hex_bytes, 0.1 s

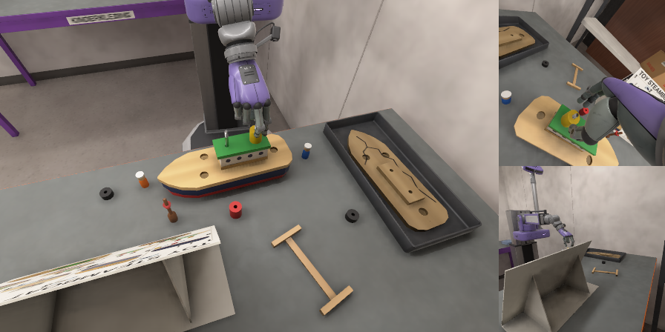R 22 400 440, 2 100 -1, 30 -1 -95, 44, tips 15 18 122, 24 77 123, 6 77 123, -8 31 76, -18 31 68. Base. Camera 574, 1 79 62, 100 -1 0

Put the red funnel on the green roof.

7B48687988198028E586C8008008008008008008008008008008008007FD813815800800800
